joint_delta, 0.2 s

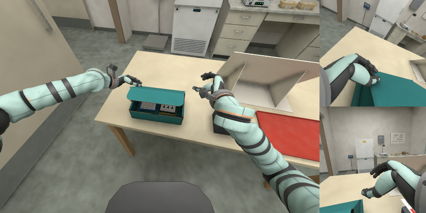R joints 30 33 -23 140 24 -103 130, 499 -152 1015, 67 47 -57, 70 -65 30, 44, tips 12 11 105, 18 68 105, 4 68 105. L joints 66 59 -65 92 94 -29 89, 597 100 915, -5 -90 -44, -92 -13 36, 9, tips 13 -29 104, 18 -50 105, 3 -50 105. Torso joints 219. Base. Head 0 45. Camera 153 0 1333, 59 0 -81, 0 -100 0

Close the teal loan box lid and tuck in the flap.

R571458508490609372450504t500498500i500502500m500501500 L499500500500501500498501t500500500i500500500m500500500 B500500500
